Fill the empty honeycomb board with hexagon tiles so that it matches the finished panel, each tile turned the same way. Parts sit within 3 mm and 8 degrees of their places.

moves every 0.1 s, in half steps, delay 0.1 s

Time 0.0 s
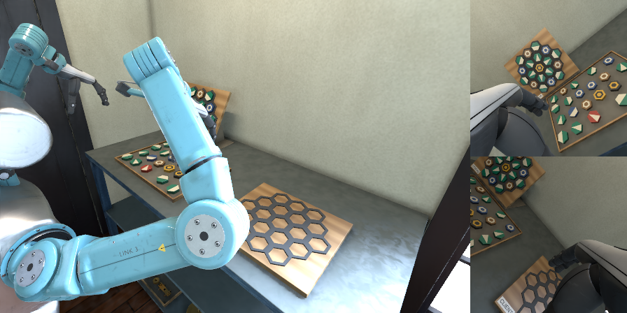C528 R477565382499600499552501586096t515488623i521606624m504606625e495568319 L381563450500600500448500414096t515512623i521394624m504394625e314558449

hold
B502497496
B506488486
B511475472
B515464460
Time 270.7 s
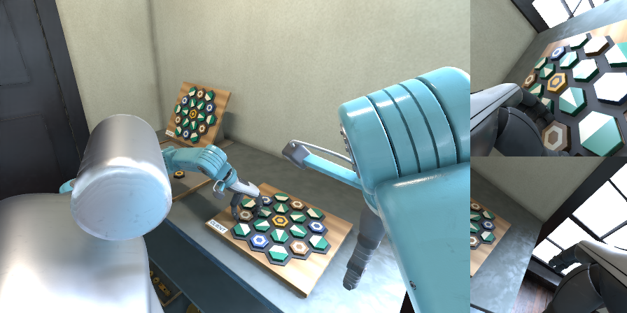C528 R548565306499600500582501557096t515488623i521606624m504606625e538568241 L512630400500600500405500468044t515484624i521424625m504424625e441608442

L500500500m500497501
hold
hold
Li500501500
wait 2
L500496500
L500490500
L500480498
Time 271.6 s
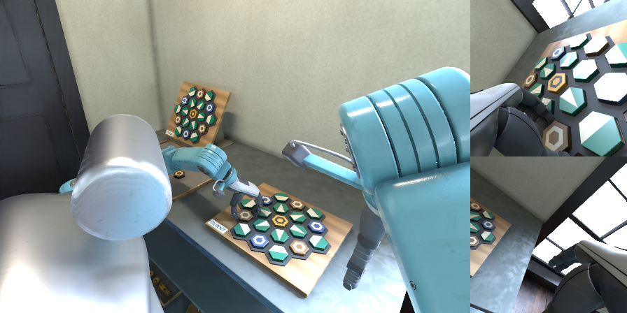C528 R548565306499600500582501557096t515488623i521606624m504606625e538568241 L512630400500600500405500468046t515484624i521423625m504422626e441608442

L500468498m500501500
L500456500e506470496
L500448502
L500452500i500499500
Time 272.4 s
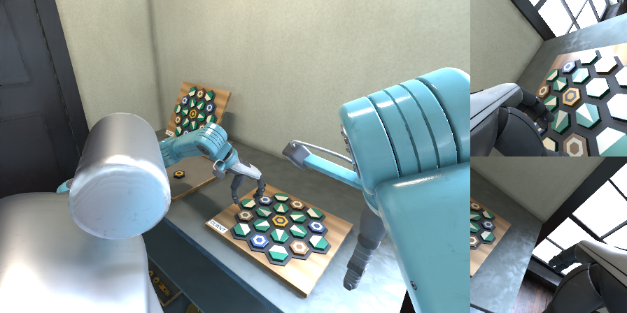C528 R548565306499600500582501557096t515488623i521606624m504606625e538568241 L512614400500600500405500468047t515484624i521422625m504422626e444599440

L500498500
hold
hold
L496490502500498500500t500505500i500495500m500495499e496486502
L490476504500496500500t500511500i500489500m500489499e490470504
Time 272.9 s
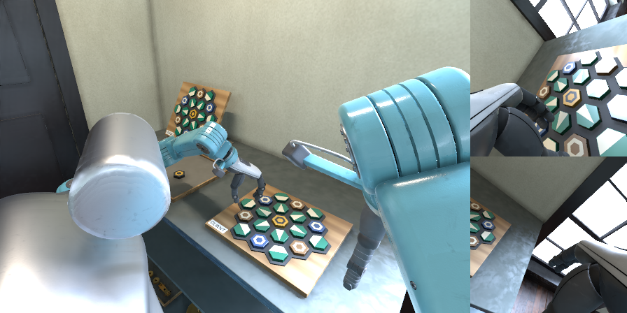C528 R548565306499600500582501557096t515488623i521606624m504606625e538568241 L512614400500600500405500468047t515484624i521422625m504422626e444598440

L482460506500494500500t500516500i500485500m500485500e482450506
L476448508500492500500t500517500i500483500m500483500e474436506
L470438510500490500500t501517499i500483499m500483500e468428504
L466432512500488500500t501512499m500488500e466432500
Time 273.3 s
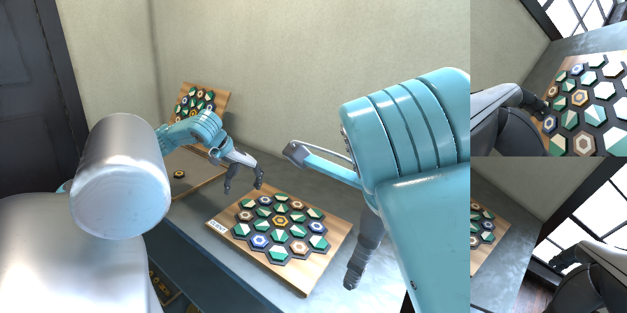C528 R548565306499600500582501557096t515488623i521606624m504606625e538568241 L508604401500600500407500463085t515503625i521402626m504403626e441588441

L466430512500488500500i500495499e466434496
L466428512500490500500e462432492
Re502502502 L468432514500488502500e462438490
L466432514500488500500
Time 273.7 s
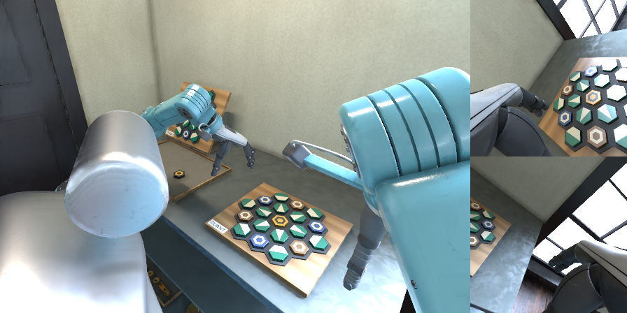C528 R548565306499600499582501557096t515488623i521606624m504606625e538567240 L500589404500600500410500456096t516512623i521394624m504394626e433574441

L468436514500488500500e470454488
L468430512500490500500
L466432508500490500500e476460484
L476446510500490500500
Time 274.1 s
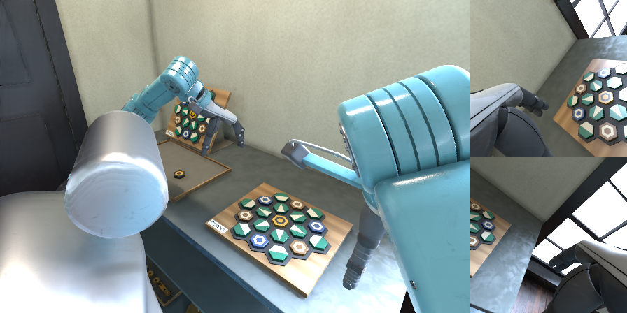C528 R548565306499600500582501557096t515488623i521606624m504606625e538567241 L493574406501600500414500448096t516512623i521394624m504394626e426563438

L484460508
L486470502502496500500
L492484502
hold
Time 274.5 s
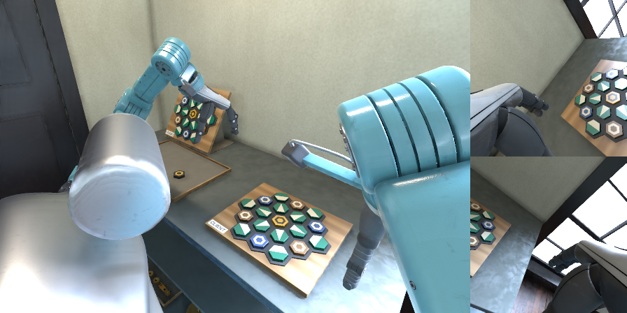C528 R548565306499600500582501557096t515488623i521606624m504606625e538568241 L489566407501600500417501444096t516512623i521394624m504394626e424558435

hold
hold
hold
hold
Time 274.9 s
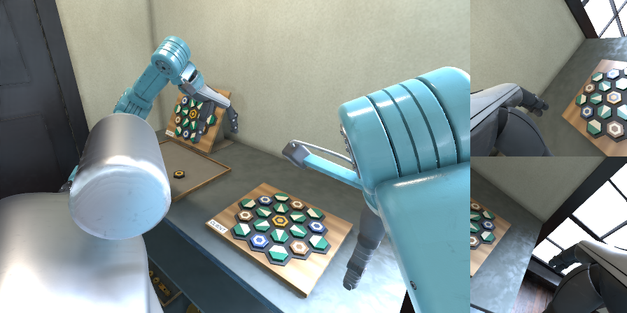C528 R548565306499600500582501557096t515488623i521606624m504606625e538568241 L489566408500600501417501444096t516512623i521394624m504394626e424558435

hold
hold
hold
hold
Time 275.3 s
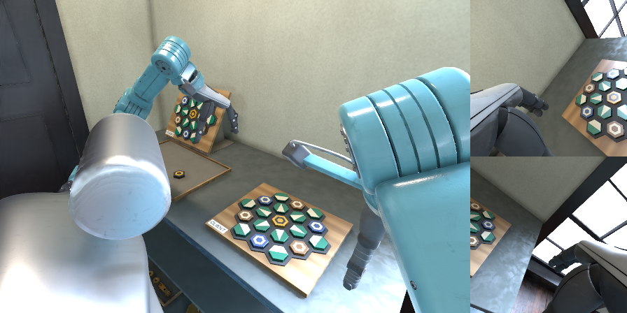C528 R548565306499600500582501557096t515488623i521606624m504606625e538568241 L489566408500600501417501444096t516512623i521394624m504394626e424558435

done
